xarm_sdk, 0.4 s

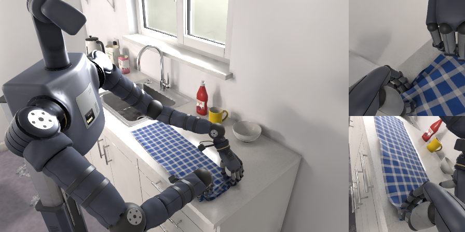R 493 28 937, 4 0 -100, 3 100 0, 0, tips 16 42 122, 21 57 124, 4 58 124, -12 54 122, -27 56 109. L 615 140 926, 0 3 -100, -67 74 2, 28, tips 15 -26 125, 21 -69 126, 4 -67 126, -13 -67 121, -28 -70 110. Camera 498 -744 1789, -11 85 -52, 99 11 -3
right.set_servo_cartesian([493.1, 28.2, 936.5, 179.9, 2.1, 178.1])
right.set_gripper_position(3)
right.move_thumb(15.7, 42.0, 121.6)
right.move_index(20.7, 56.9, 124.4)
right.move_middle(3.6, 57.8, 123.8)
right.move_ring(-12.4, 54.1, 121.5)
right.move_little(-27.4, 56.4, 109.4)
left.set_servo_cartesian([615.3, 140.5, 926.2, 178.7, 1.4, -137.9])
left.set_gripper_position(243)
left.move_thumb(15.0, -25.8, 124.8)
left.move_index(20.7, -69.3, 125.6)
left.move_middle(3.9, -67.4, 125.5)
left.move_ring(-12.6, -67.1, 121.4)
left.move_little(-27.6, -70.2, 109.5)

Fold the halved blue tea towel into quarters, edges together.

right.set_servo_cartesian([493.5, 28.6, 936.3, 180.0, 2.0, 178.1])
right.set_gripper_position(4)
right.move_thumb(15.7, 44.9, 120.6)
right.move_index(20.6, 54.5, 124.0)
right.move_middle(3.7, 57.0, 123.5)
right.move_ring(-12.4, 54.0, 121.5)
right.move_little(-27.3, 56.4, 109.4)
left.set_servo_cartesian([609.8, 146.5, 921.8, 178.1, 1.3, -137.9])
left.set_gripper_position(88)
left.move_thumb(16.1, -38.3, 121.8)
left.move_index(20.7, -62.4, 124.3)
left.move_middle(3.9, -62.8, 124.4)
left.move_ring(-12.6, -61.1, 121.4)
left.move_little(-27.6, -64.2, 109.5)
